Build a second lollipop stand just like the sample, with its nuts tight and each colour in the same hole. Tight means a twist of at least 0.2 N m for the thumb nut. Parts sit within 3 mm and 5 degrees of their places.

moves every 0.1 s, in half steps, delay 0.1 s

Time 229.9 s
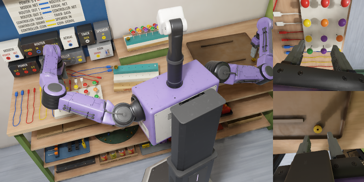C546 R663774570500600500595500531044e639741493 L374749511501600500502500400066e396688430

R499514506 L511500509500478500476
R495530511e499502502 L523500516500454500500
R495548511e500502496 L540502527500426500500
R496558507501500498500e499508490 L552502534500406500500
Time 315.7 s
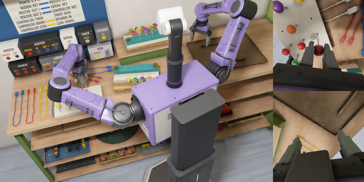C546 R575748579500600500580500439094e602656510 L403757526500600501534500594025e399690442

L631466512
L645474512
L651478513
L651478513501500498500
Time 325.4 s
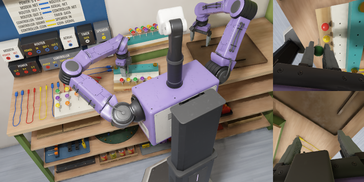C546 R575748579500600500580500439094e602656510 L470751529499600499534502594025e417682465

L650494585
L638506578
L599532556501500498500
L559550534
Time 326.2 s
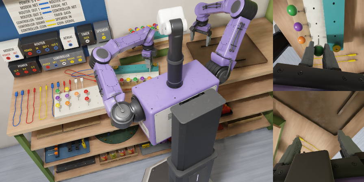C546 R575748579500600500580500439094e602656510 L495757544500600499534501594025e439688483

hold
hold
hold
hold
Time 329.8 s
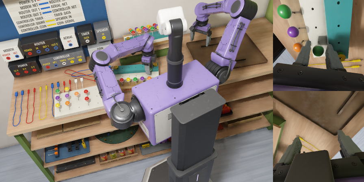C546 R575748579500600500580500439094e602656510 L495767544500600499534501594039e438693484

L497454498
L471442494
L437446487
L395464480
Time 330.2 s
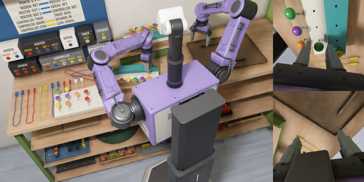C546 R575749579500600500580500439094e602656510 L489758542500600499534501594039e435689481

L363482474
L343498469
L335504467
L335506467
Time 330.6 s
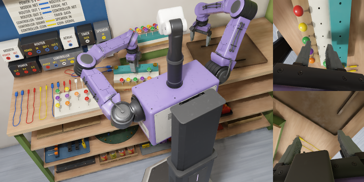C546 R575748579500600500580500439094e603656510 L467757538501600499534500594039e419687470

L334506468
L334506468
L334506468
L335506467
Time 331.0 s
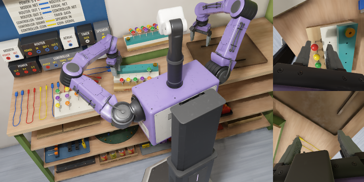C546 R575748579500600500580500439094e603656510 L436758533501600499534500594039e407688457

L335506467
L335506467501500503500
L335506467
L335508467
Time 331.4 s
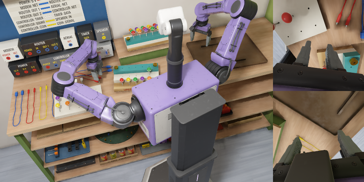C546 R575748579500600500580500439094e603656510 L412759528501600500534500594039e400690446

L334508468
L334512468
L337518468
L358522471
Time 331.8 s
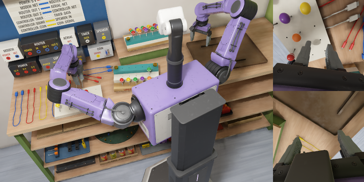C546 R575748579500600500580500439094e603656510 L385761523501600500534500594039e397693441

L388520476
L428514487502500501500
L462508493
hold
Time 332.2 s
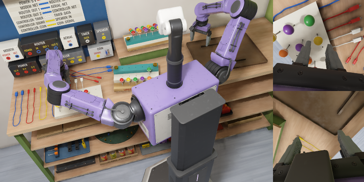C546 R575748579500600500580500439094e602656510 L370764520501600500534500594039e397696441

hold
L500500500
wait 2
L501520498
L499540497
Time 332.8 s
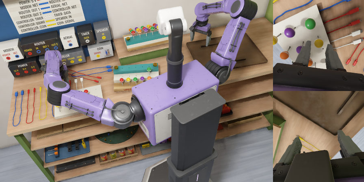C546 R575748579500600500580500439094e602656510 L369764520500600500534500594039e397696441

L499554497
L498552499
L500536500
L500518500
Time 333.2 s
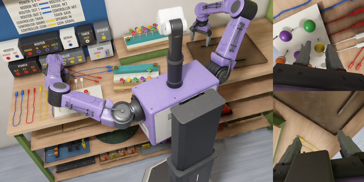C546 R575748579500600500580500439094e602656510 L369772520500600500534500594039e396699442

hold
hold
hold
L500500500500500500482
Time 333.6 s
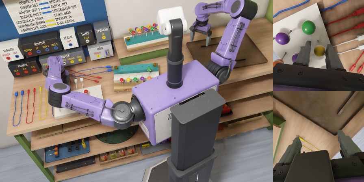C546 R575748579500600500580500439094e602656510 L369774520500600500534500594039e396700442

hold
hold
hold
L500490500
L500470500500500500494
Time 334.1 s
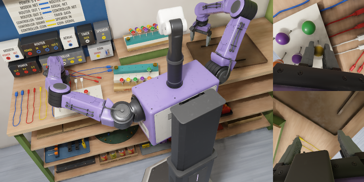C546 R575748579500600500580500439094e602656510 L369773520500600500534500594025e396700442

L501452498
L501444498
L501452498
L500470500
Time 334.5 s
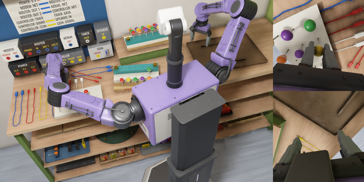C546 R575748579500600500580500439094e602656510 L369766519500600500534499594025e396696441

hold
hold
hold
hold
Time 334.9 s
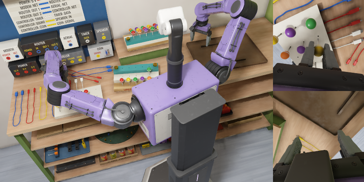C546 R575748579500600500580500439094e602656510 L369764520500600500534500594025e397696441

L504470500
L515442502
L555424510
L597428518
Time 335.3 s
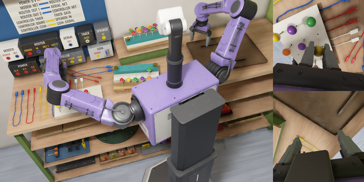C546 R575748579500600500580500439094e602656510 L372757520500600501534499594025e397693440

L634446526
L653466531
L662480534
L664486535499500497500
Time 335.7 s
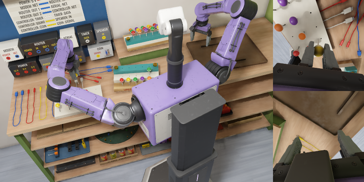C546 R575748579500600500580500439094e602656510 L395749525499600500534500594025e399687441

L667488534
L668490533
L669488534
L668488535
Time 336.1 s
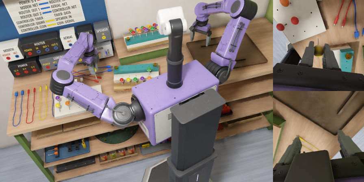C546 R575748579500600500580500439094e602656510 L423747531500600500534500594025e404684449

L670486537
L670486537
L668488535502500497500
L667490534
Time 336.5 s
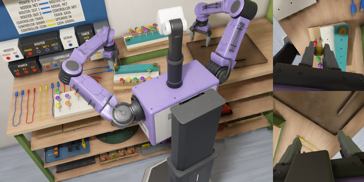C546 R575748579500600500580500439094e602656510 L451745536500600500534500594025e414681461

L665492533
L659500532
L635528529
L603558523
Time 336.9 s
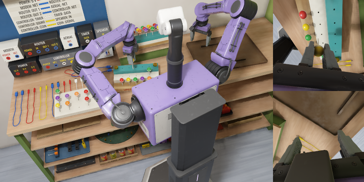C546 R575748579500600500580500439094e602656510 L477745542501600500534499594025e427681473

L562574514
L529572506
L509550501
L503528499
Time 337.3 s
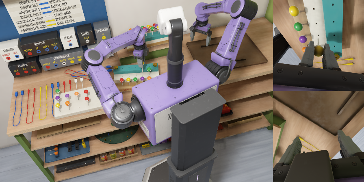C546 R575749579500600500580500439094e602656510 L484756543501600500534499594025e431687479

hold
hold
L500500500
hold
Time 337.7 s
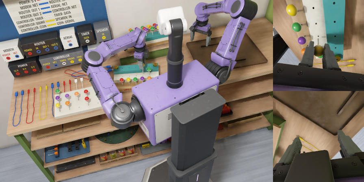C546 R575748579500600500580500439094e602656510 L485758543502600501534499594025e431688479

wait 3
L499502502
L497506501
L494510501
L494512501
L497514501
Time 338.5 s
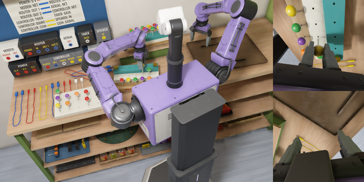C546 R575748579500600500580500439094e602656510 L484759544502600501534499594025e430688479

L500514500
L501514498
L501514498
L501514498
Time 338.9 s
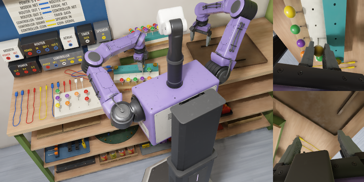C546 R575748579500600500580500439094e602656510 L484761544501600501534499594025e430690479

L500514500
L500514500
L500514500
L500516500
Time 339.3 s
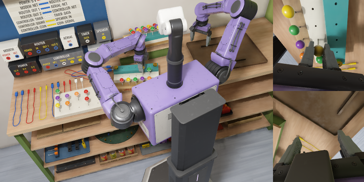C546 R575748579500600500580500439094e602656510 L484764544502600501534499594025e430691480

L500516500
L500516500
L501514498
L501512498
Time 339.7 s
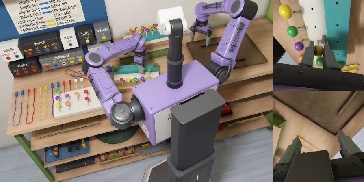C546 R575748579500600500580500439094e602656510 L484766544502600501534499594025e430692480

hold
hold
hold
L500502500500500500515
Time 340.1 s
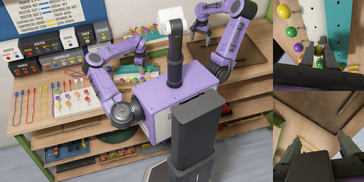C546 R575748579500600500580500439094e602656510 L484767544501600501534499594025e430692480

L500502500500500500514
hold
hold
L498496499
L498472499
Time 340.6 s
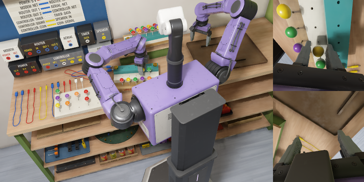C546 R575748579500600500580500439094e602656510 L484767544501600501534499594039e430693480

L493444496
L464436485
L425446470
L382470455
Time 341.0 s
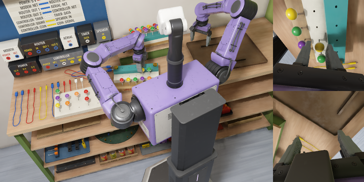C546 R575749579500600500580500439094e603656510 L479759542501600501534498594039e426688476

L356492444
L340504439
L337508437499500502500
L335508436
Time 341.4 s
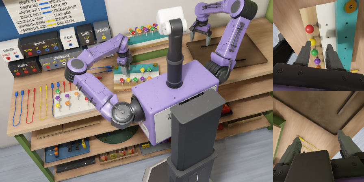C546 R575748579500600500580500439094e603656510 L454758533502600502533498594039e410687461

L336508434
L336508434
L336510434496502502500
L335516436
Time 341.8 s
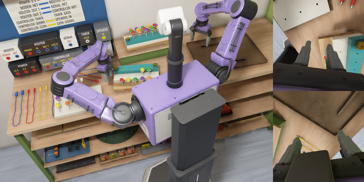C546 R575748579500600500580500439094e603656510 L424759521501600501534498594039e400689443

L338522438
L361524447
L391524459
L432516472
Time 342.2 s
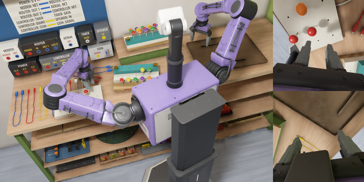C546 R575748579500600500580500439094e603656510 L404762513501600501534499594039e395692431

hold
hold
hold
hold
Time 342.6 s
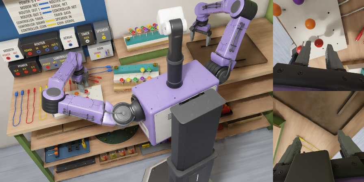C546 R575748579500600500580500439094e602656510 L400764512500600500534500594039e395693429

hold
L498514499
L499528497
L499538497
L501540498
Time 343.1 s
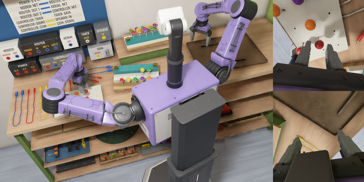C546 R575748579500600500580500439094e602656510 L400767511500600500534500594039e394694429

L501538498
L501534498
L500524500
hold
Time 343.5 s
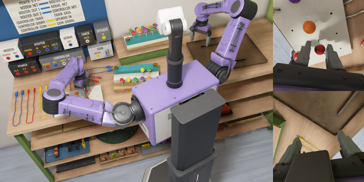C546 R575748579500600500580500439094e602656510 L400773511500600500534500594039e394696430

hold
hold
L502498501502500501482
hold
